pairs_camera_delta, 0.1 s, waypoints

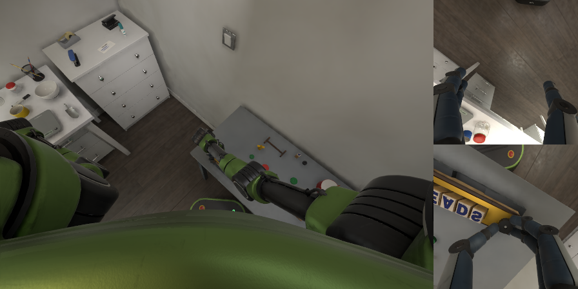R -4 64 1017, -1 39 92, -98 -17 7, 17, tips 0 -20 145, 12 15 146, -12 14 146. L -721 100 789, 0 39 92, -8 92 -39, 126, tips 0 75 145, 12 -74 147, -12 -74 147. Base. Camera 1029, 0 -39 -92

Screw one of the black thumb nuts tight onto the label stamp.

R: position x=-1 y=-2 z=-2 rotation rx=+0.7 ry=-13.3 rz=-31.4 grip=+8 thumb thumb_x=+0 thumb_y=-4 thumb_z=+0 index index_x=+0 index_y=+3 index_z=+0 middle middle_x=+0 middle_y=+4 middle_z=+0 | L: position x=+1 y=+0 z=+0 rotation rx=+0.1 ry=+0.0 rz=+0.0 | base forward=+0 left=+0 turn_left=+0.1
